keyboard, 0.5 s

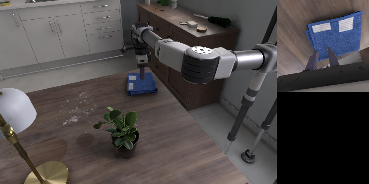R 3 479 787, 1 100 0, -6 0 100, 28. Camera 1321, -2 60 80, 100 3 0

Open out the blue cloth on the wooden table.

> d2 f20 s2
